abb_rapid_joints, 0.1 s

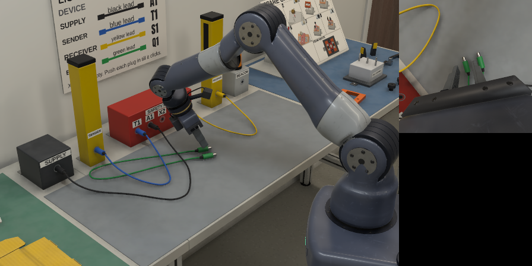R joints 18 56 64 -22 77 136, 510 -234 841, -37 -26 -89, -56 83 0, 31. Torso joints 455. Base. Camera 147 1142 1660, 23 -84 -49, -97 -25 -1
MoveAbsJ [18.3,56.2,64.3,-21.7,77.3,135.5], vmax, fine, tool0;
g_MoveTo 31.4;
Set_torso [455.0];
Set_base [0.0,0.0,0.0];

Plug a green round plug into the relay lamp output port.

MoveAbsJ [18.3,57.4,63.9,-21.5,76.9,136.6], vmax, fine, tool0;
